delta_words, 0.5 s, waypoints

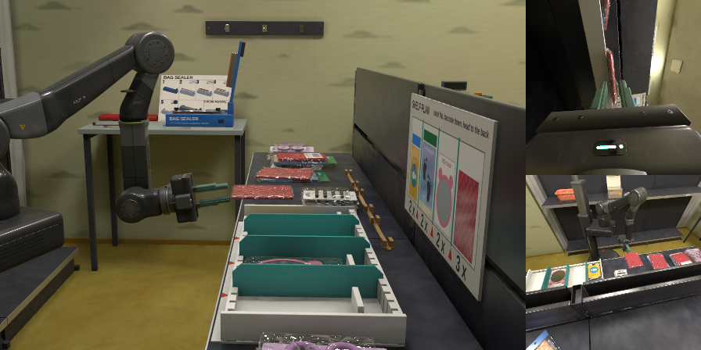R -92 345 1356, 99 -14 1, -14 -99 0, 22. Base. Camera 342, 0 22 98, 100 0 0

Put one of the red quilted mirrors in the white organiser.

R right 15 up 4 away 1 cw 1 tipleft 8 B500500500
